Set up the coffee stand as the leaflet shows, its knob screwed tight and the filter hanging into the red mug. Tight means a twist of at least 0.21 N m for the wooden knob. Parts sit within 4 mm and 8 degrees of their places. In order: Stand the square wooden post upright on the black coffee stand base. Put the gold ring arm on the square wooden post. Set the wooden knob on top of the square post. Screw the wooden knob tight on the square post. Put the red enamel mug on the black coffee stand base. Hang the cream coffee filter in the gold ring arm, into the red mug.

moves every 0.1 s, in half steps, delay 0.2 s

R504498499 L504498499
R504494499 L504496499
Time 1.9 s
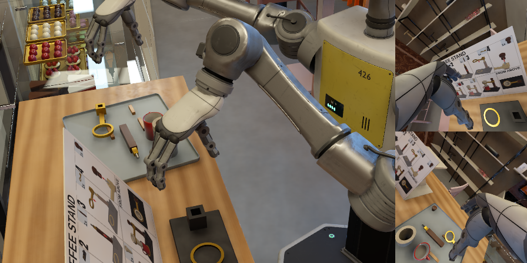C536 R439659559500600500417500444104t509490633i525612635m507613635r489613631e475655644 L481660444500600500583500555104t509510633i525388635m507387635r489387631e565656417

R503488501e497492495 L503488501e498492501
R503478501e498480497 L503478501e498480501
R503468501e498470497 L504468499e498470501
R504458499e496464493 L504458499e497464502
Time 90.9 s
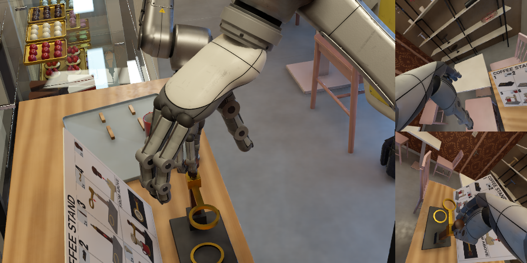C536 R483680471500600500473500404022t515531634i525569635m506569635r489544565e485583568 L491603375500600500583500556104t509510633i525388635m507387635r489387631e575600347

Rt500500499i501500500m500500499r500500502
Rt500499500i500501500m500501500
Ri500501500m500501500
Rt500499500i500502500m500501500
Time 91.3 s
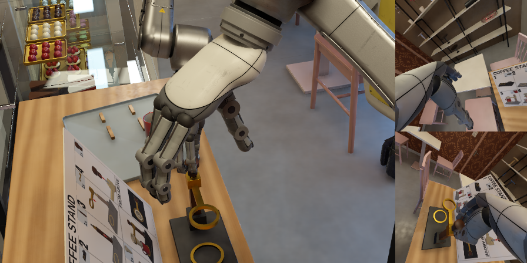C536 R483680471500600500473500404025t515529634i526570635m506570635r489544566e485583568 L491603374500600500583500556104t509510633i525388635m507387635r489387631e575600347

Rm500502500
Rt499497500i500504500m500504500
Ri500503500
Rm500504500r500500501
Ri500502500r500499503
Rt500499500r500499504
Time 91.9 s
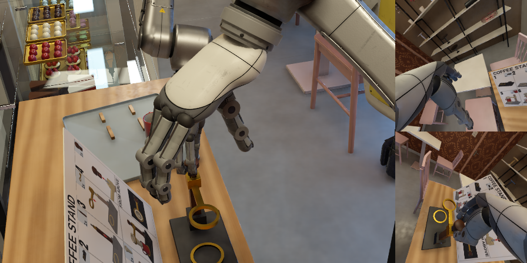C536 R483680471500600500473500404032t515526634i526574635m506574635r489544566e485583568 L491603374500600500583500556104t509510633i525388635m507387635r489387631e575600347

hold
Rr500500502
Ri500501500
Rt500503500i500498500m501497500r500500501
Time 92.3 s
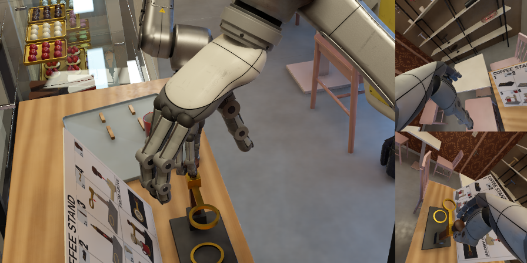C536 R483680471500600500473500404035t514525634i526576635m506576635r489543571e485583568 L491603375500600500583500556104t509510633i525388635m507387635r489387631e575600347

Rt501504500i500496500m501496500
Rm500496500
Rt501504500i500496500m500495500
Ri500497500
Rt500499500i500501500m500501500
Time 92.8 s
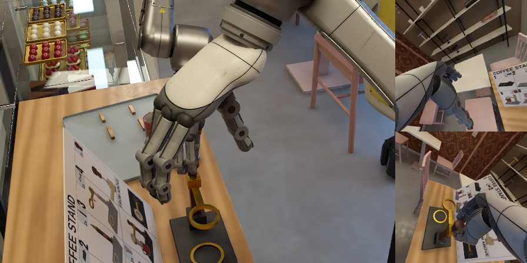C536 R483680471500600500473500404027t515529634i526572635m507571635r489543571e485583568 L491603375500600500583500556104t509510633i525388635m507387635r489387631e575600347

Rt500508498i499498499m500497498r500500499
Rt501516495i499495498m499494497r500500497
Rt502520494i499492498m499491497
Rt501518494r500500497
Rt501514497i499494499m500493498r500500497
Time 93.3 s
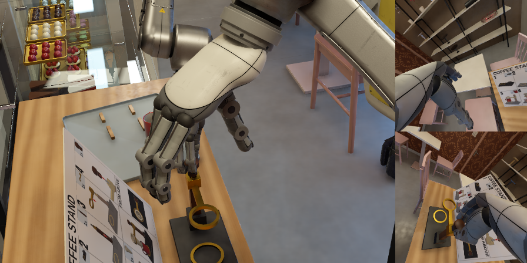C536 R483680471500600500473500404023t515531633i525570634m507570634r489543569e485583568 L491603375500600500583500556104t509510633i525388635m507387635r489387631e575600347

Rt500514497r500500497
Rt500514497r500500497
Rt500514496r500501497
Rt500514496r500501497
Rt500507498i500497499m500497499r500500499
